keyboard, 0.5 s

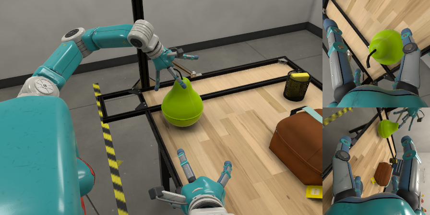R 55 506 369, 0 53 85, 88 -41 25, 126, tips 0 -73 123, 72 0 123, 0 72 123, -72 0 123. L 32 557 873, 54 83 15, 26 0 -97, 126, tips 0 73 123, 92 0 112, 0 -73 123, -92 0 112. Camera 780, -3 63 78, 100 5 0

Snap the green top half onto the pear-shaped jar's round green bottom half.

L> a44 r62 s12
